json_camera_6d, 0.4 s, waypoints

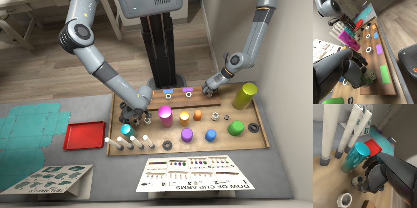R -126 87 924, 13 43 89, -96 28 1, 50, tips 17 14 124, 27 80 125, 6 81 124, -16 80 121. L 305 -83 935, 14 44 89, 91 -40 5, 42, tips 17 -18 124, 26 -76 125, 6 -76 124, -13 -40 66. Base. Camera 948, -14 -43 -89
{"right": {"position": [-0.126, 0.087, 0.924], "rotation": [0.244, 0.859, -0.450, -0.960, 0.279, 0.011], "gripper": 0.050, "thumb": [0.017, 0.014, 0.124], "index": [0.027, 0.080, 0.125], "middle": [0.006, 0.081, 0.124], "ring": [-0.016, 0.080, 0.121]}, "left": {"position": [0.305, -0.083, 0.935], "rotation": [-0.382, -0.802, 0.460, 0.913, -0.404, 0.054], "gripper": 0.042, "thumb": [0.017, -0.018, 0.124], "index": [0.026, -0.076, 0.125], "middle": [0.006, -0.076, 0.124], "ring": [-0.013, -0.040, 0.066]}, "base": [0.000, 0.000, 0.000]}

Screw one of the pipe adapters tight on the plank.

{"right": {"position": [-0.126, 0.087, 0.924], "rotation": [0.244, 0.859, -0.451, -0.960, 0.279, 0.011], "gripper": 0.050, "thumb": [0.017, 0.014, 0.124], "index": [0.027, 0.081, 0.125], "middle": [0.006, 0.081, 0.125], "ring": [-0.016, 0.080, 0.121]}, "left": {"position": [0.306, -0.081, 0.933], "rotation": [-0.377, -0.802, 0.463, 0.915, -0.400, 0.052], "gripper": 0.034, "thumb": [0.017, -0.024, 0.124], "index": [0.025, -0.071, 0.125], "middle": [0.006, -0.071, 0.125], "ring": [-0.013, -0.040, 0.066]}, "base": [0.000, 0.000, 0.000]}
